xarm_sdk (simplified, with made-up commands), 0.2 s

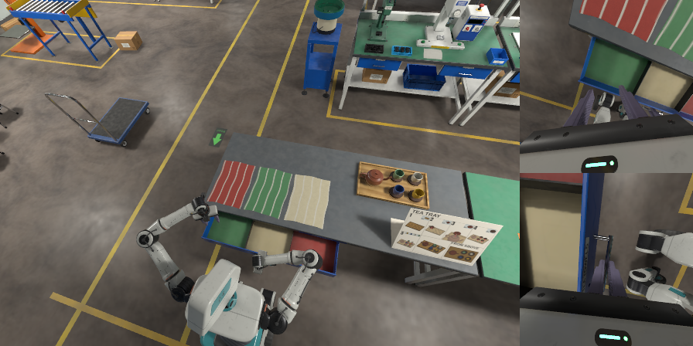R 321 -76 711, 15 0 -99, -99 1 -15, 10. L 429 252 966, 0 -1 -100, 48 -88 0, 60. Base. Camera 85 -253 2284, 48 21 -85, 27 -96 -8
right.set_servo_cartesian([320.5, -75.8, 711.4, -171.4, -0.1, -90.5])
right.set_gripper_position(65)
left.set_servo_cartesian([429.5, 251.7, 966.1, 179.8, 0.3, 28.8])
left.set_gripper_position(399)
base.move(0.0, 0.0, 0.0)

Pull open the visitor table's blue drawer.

right.set_servo_cartesian([311.6, -73.9, 710.4, -172.0, 0.1, -90.5])
right.set_gripper_position(0)
left.set_servo_cartesian([429.3, 251.9, 966.3, 179.8, 0.3, 28.8])
base.move(0.1, 0.0, 0.0)
